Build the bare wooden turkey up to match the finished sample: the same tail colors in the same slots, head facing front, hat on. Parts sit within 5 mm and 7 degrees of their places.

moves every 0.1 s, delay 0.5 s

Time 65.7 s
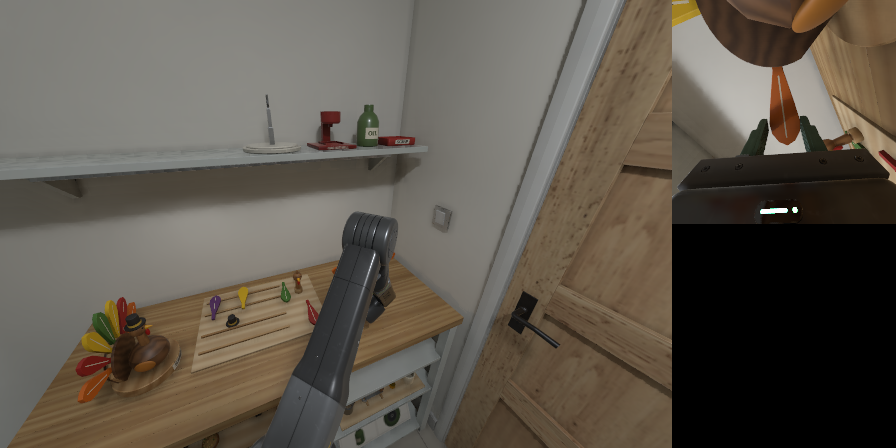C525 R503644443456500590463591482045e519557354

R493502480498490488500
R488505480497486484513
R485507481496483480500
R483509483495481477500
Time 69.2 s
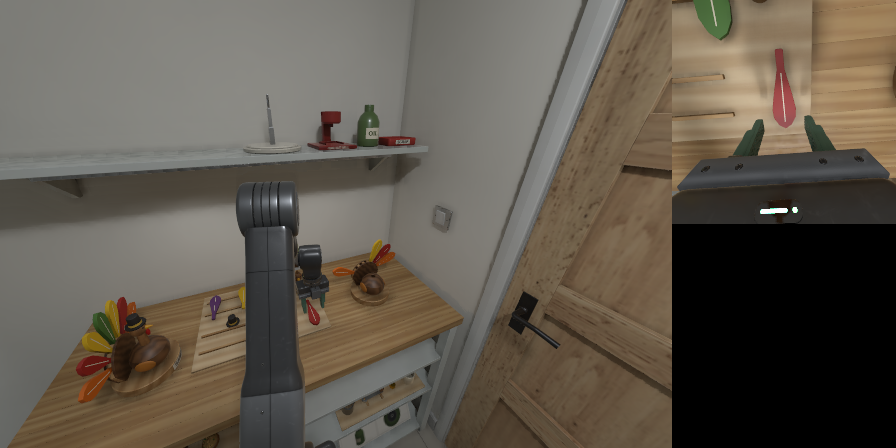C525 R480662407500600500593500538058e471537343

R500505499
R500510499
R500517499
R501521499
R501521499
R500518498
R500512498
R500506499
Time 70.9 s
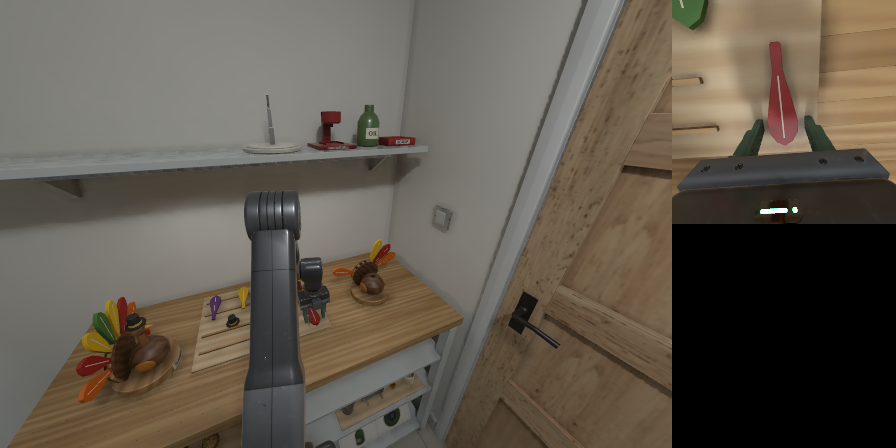C525 R480675407500600500593500538058e471544351

hold
R499498499500500500495
R499495499
R500489500
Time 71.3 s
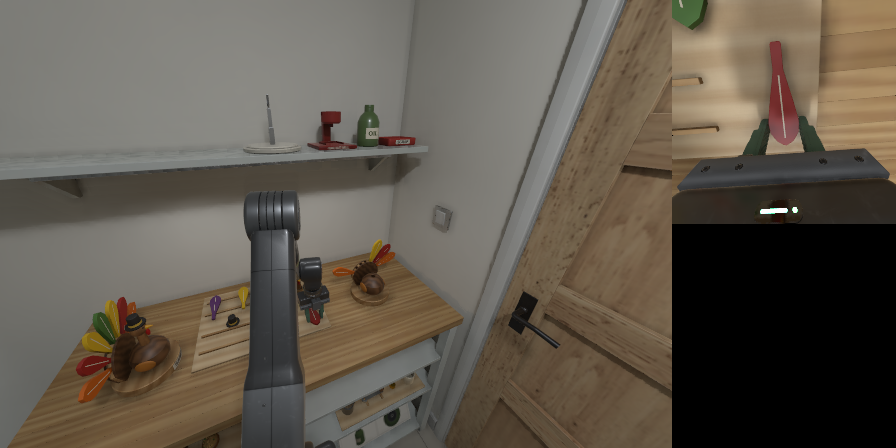C525 R480675407501600500593499538041e470544351

R500483500
R500480499
R500479499
R500483499
R500489499
R500494499
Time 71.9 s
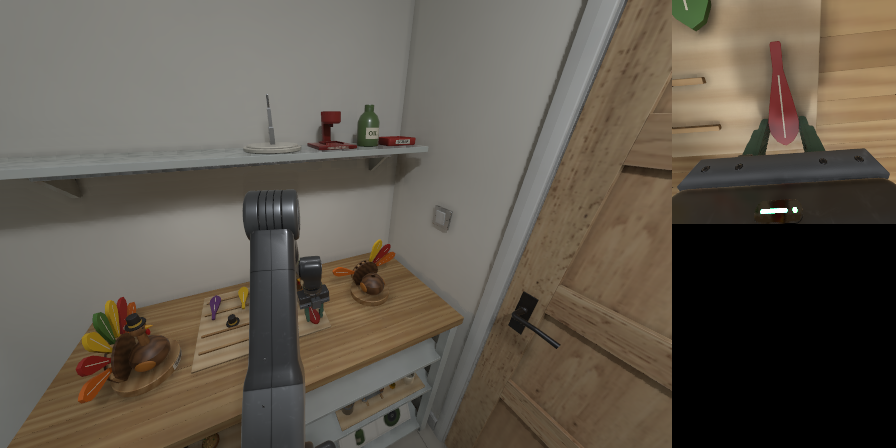C525 R480673407501600500593499538041e470543350

hold
hold
hold
R500498500500503503500
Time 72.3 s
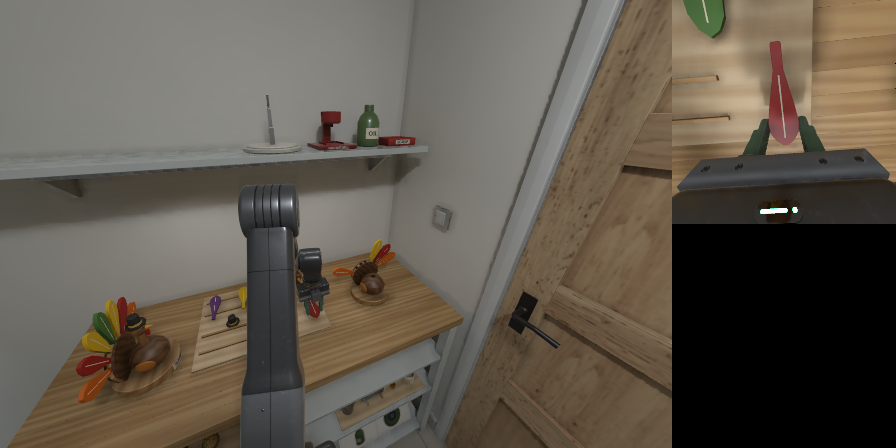C525 R480665407501600500593499538041e471539345

R499496502500506506500
R499492505501510510500
R499488507501514514500
R498483511501518519500
R496480514502521521500
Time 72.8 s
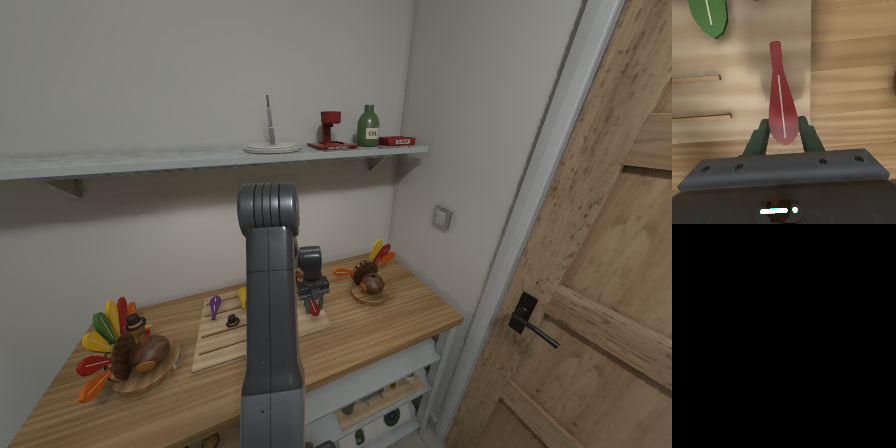C525 R480664407501600500593499538041e471538345

R496478517502522522500
R497477519502522522500
R498476519502522523500
R499476518501521523500
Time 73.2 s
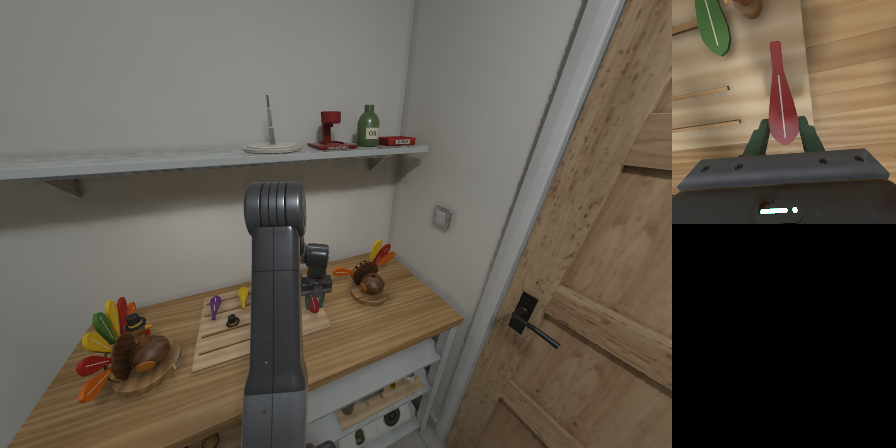C525 R480661410487599501596512524041e475537344

R499476518501521523500
R499476518501520524500
R500476518501520524500
R502476517500519525500
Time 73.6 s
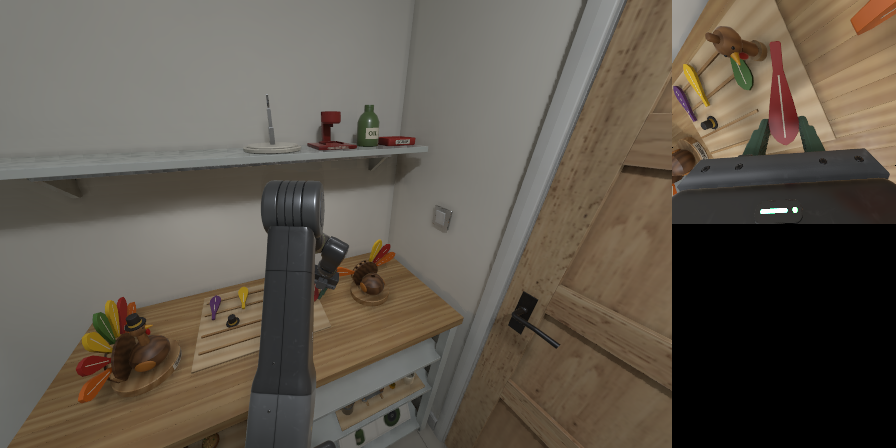C525 R478652417459590513591542495041e484536343

R503476516501518525500
R506476516501518525500
R509478515501518526500
R513479515501518526500
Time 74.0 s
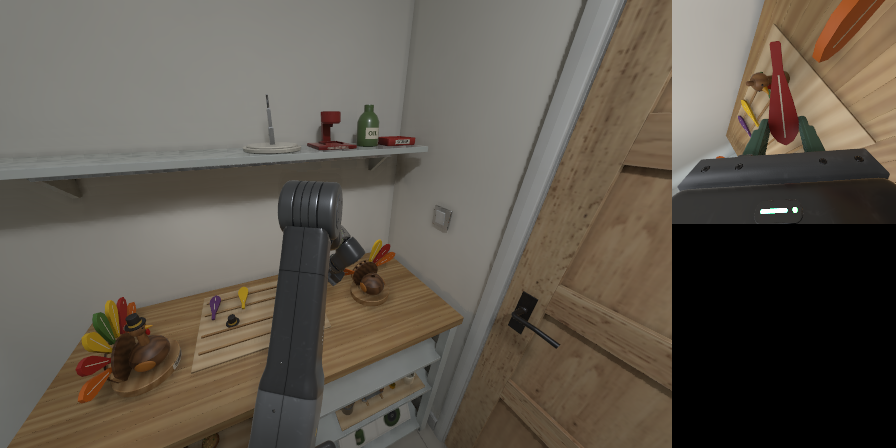C525 R478641426436569532562572468041e493537342

R517481514501519525500
R520483513501519525500
R525488511500519525500
R529492509498519524500
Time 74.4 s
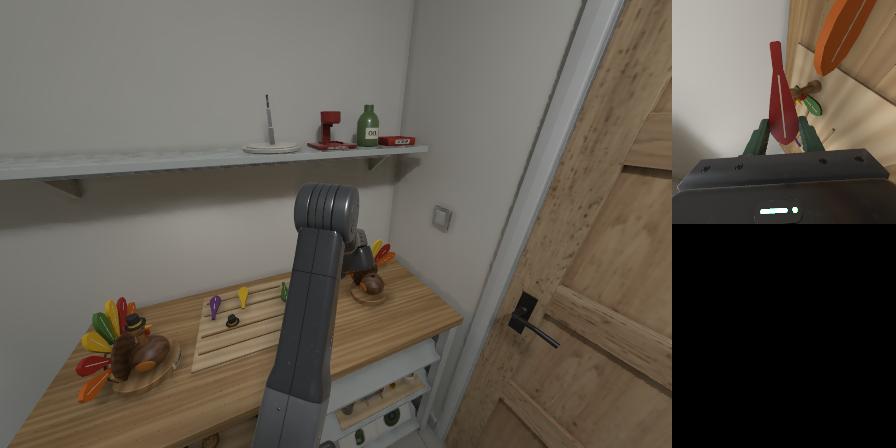C525 R480631434426543552521588457041e500539342

R531497505497518522500
R530502503497517519500
R525507501497513514500
R519509500497509510500
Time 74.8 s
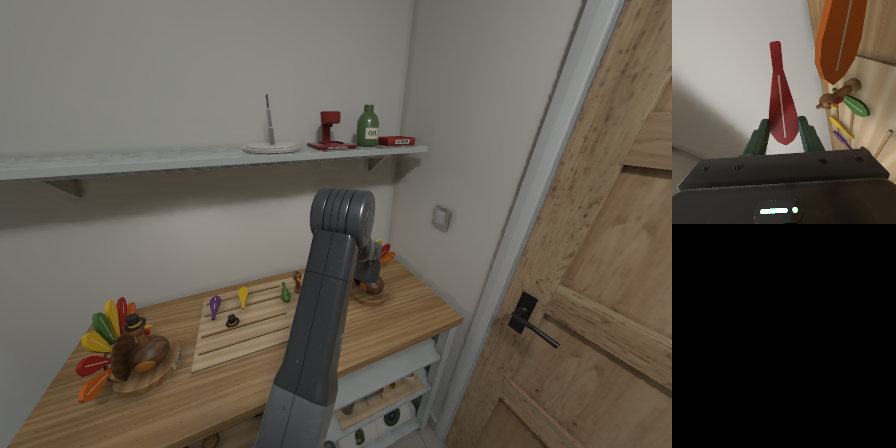C525 R486625440431519570481588457041e505540343

R512508500498505506500
R507505501
hold
hold
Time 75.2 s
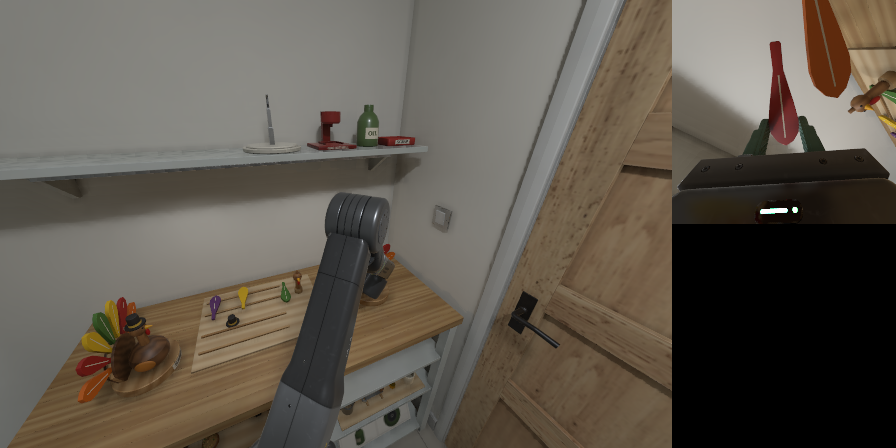C525 R499624443448502586444574464041e511544344

hold
hold
hold
hold
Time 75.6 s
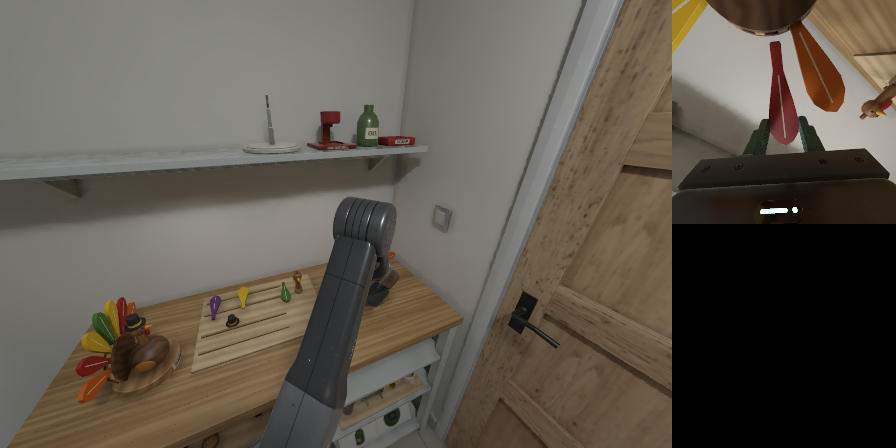C525 R506627444456500590434567467041e514546345

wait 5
R500500499
R501501500
R502503501
R502503501
R502503501
R503502500
R503503501
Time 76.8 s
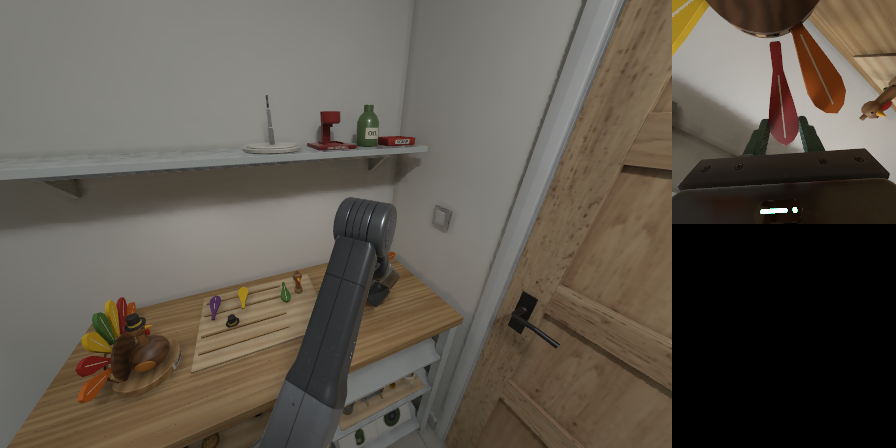C525 R506627444456500590434567467041e515546346

R503504501
R502503501
R502503500
R502503500
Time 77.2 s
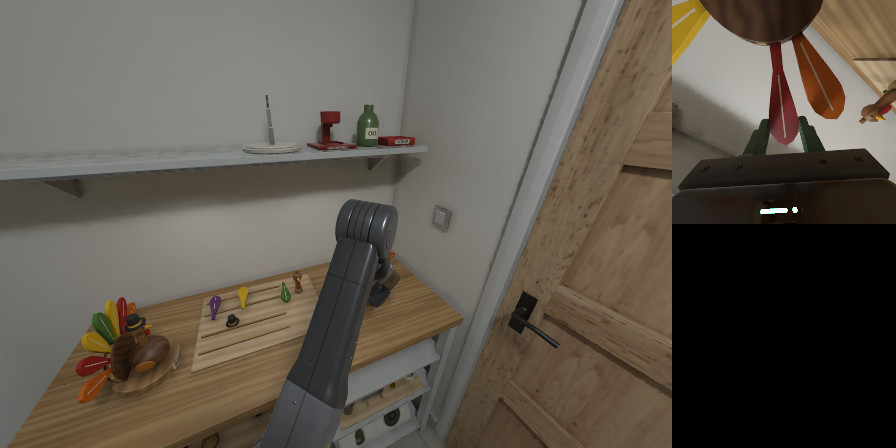C525 R507629445456500590434567467041e516548347

R502503501
R503503500
R502502500
R502501500
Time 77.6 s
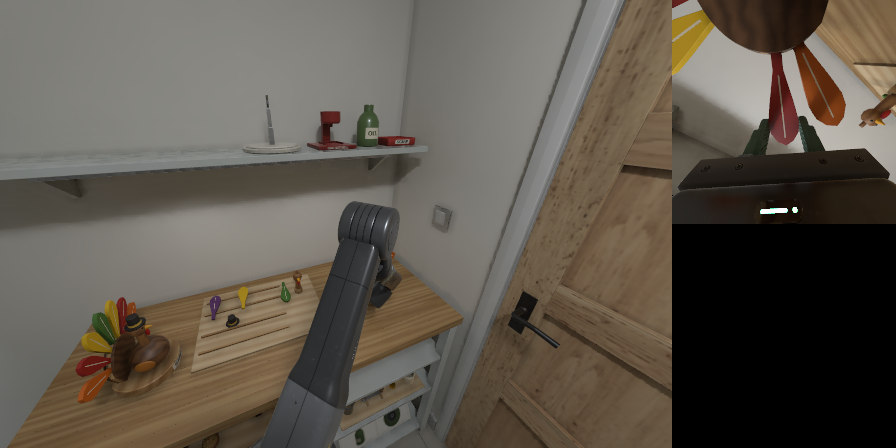C525 R509630446456500590434568467041e517550348

R501501500
R501501500
hold
hold
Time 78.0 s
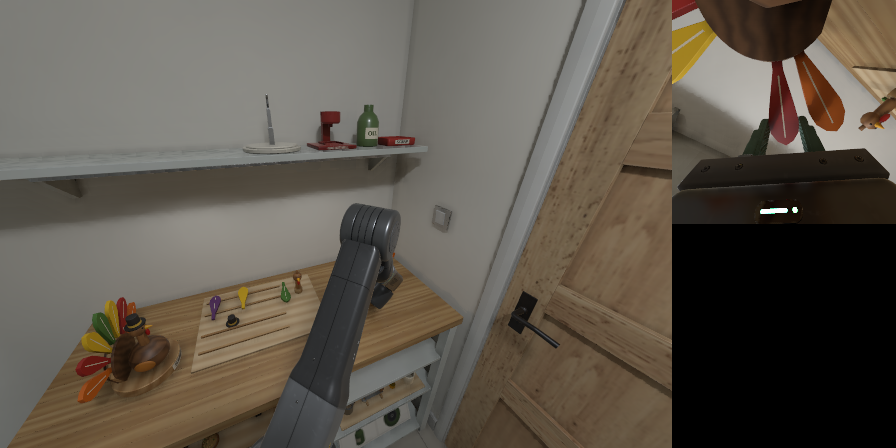C525 R510632446456500590434568467041e518551349

R500500499500500500515
R500500499500500500504
hold
hold
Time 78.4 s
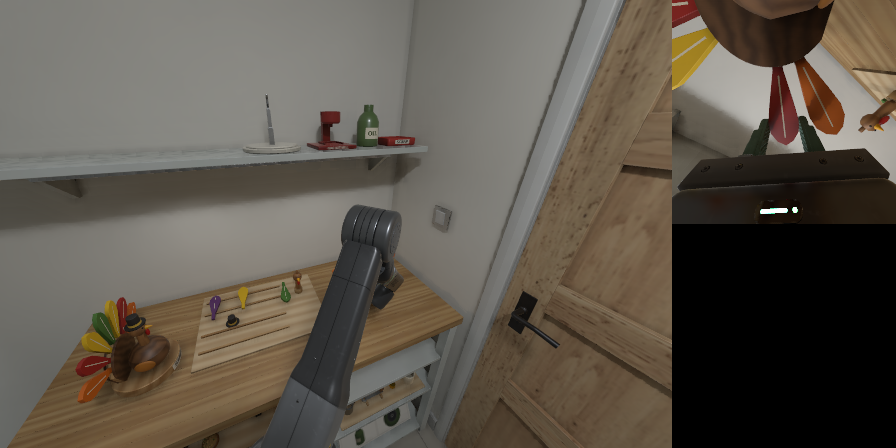C525 R511633447456500590434568467041e519552349

hold
hold
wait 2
R500499498
R501499496
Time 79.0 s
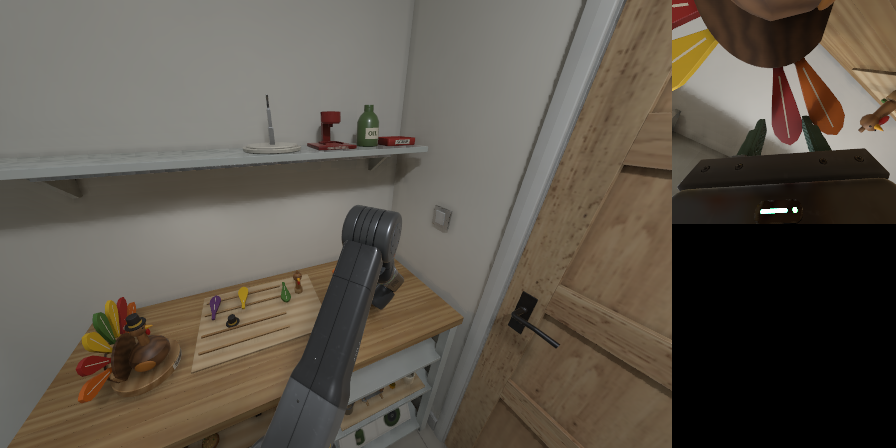C525 R511633447456500590434568467054e519552349

R503499491
R505498487
R502497482501498498500
R496497478501495496500
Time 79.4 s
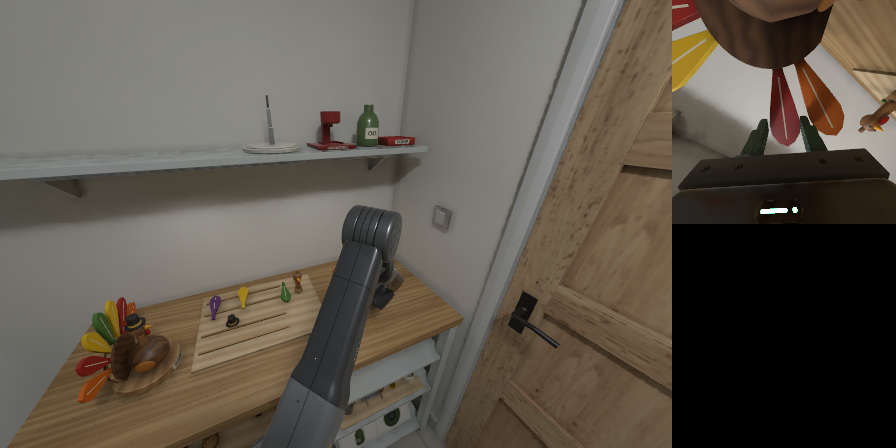C525 R511633447456500590434567467045e519552349

R486497476501490492500
R473497477502485488500
R461499480502480485513
R455503485501477483500
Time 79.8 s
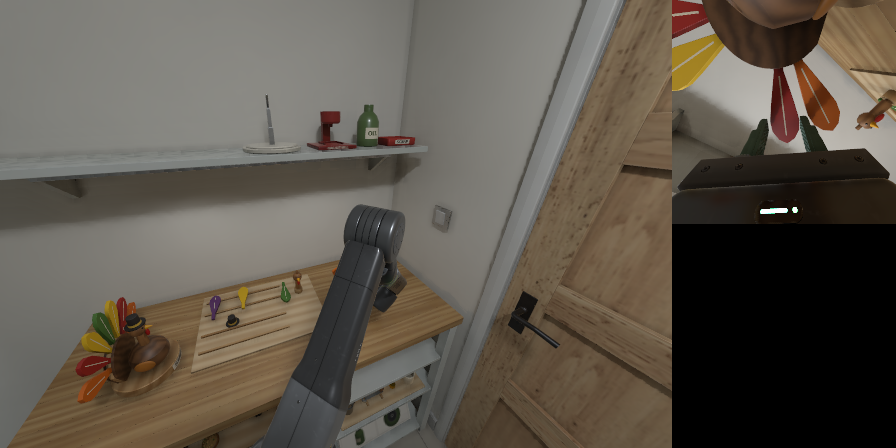C525 R512633442455500589435568467045e520550347

R451507491501476481500
R449509496500475480500
R448511500500475479500
R448513503500476479500
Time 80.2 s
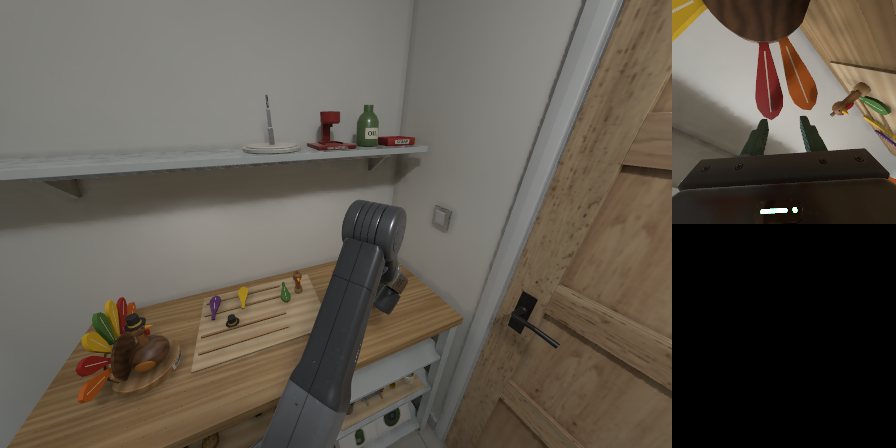C525 R504632434442505581450576459045e518547345

R448514505501477479500
R447513507502477479500
R447512508502478479500
R447513507502478478500
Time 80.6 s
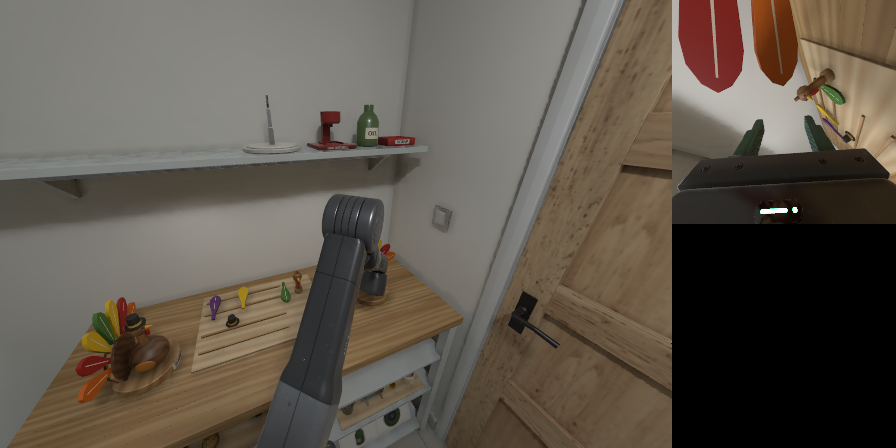C525 R484635431421525556490585449058e509545346

R447513506503478478500
R448512505504478478500
R450512504504479477500
R452512502504479477500
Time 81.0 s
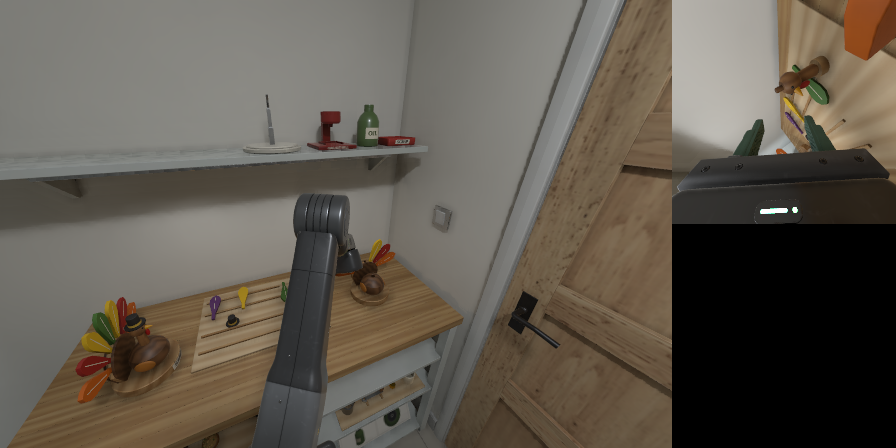C525 R462642434418549528534582455058e494545352

R453513502504480477500
R455513503505480477500
R457513503505480477500
R458513503506481476500
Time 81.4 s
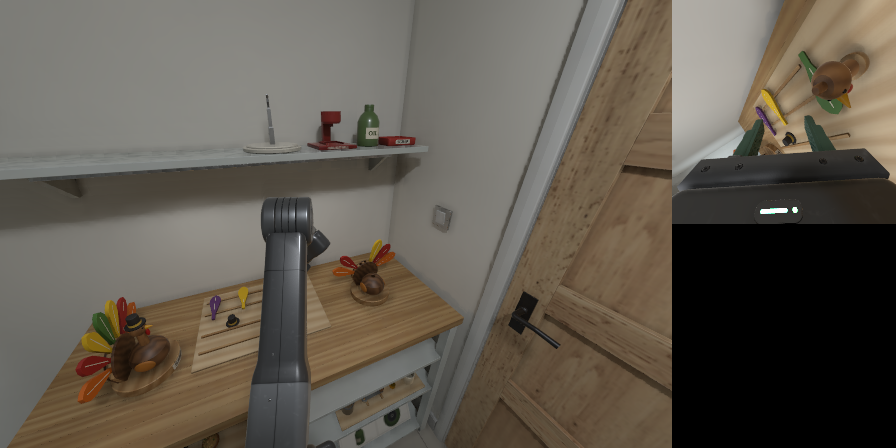C525 R440647437432573506570567475058e476549357

R460513504507482477500
R462511505507485480500
R470509505506488485500
R478507503504492490500
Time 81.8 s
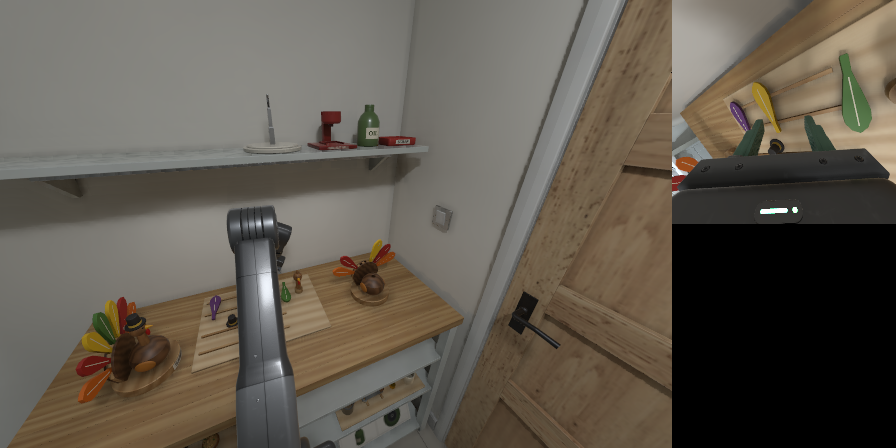C525 R420653438461592494592539504058e456555359

R488504500502496495500
R495502499501498498500
hold
hold
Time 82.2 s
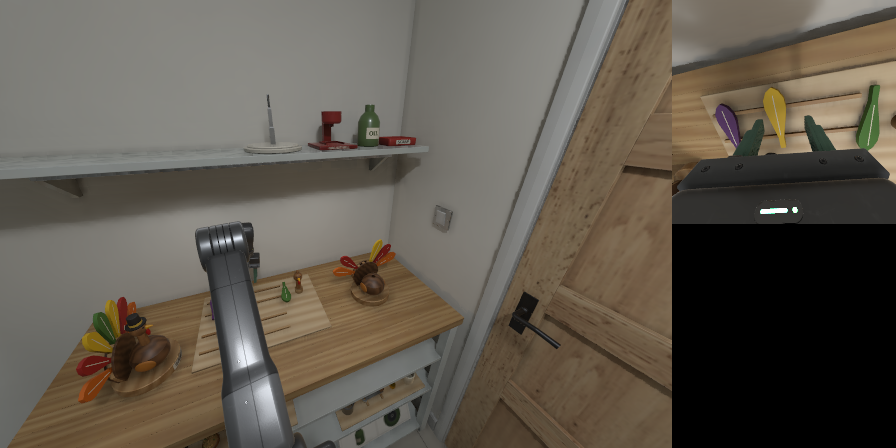C525 R404658441493600497595507529058e437566360

hold
hold
hold
R503499500
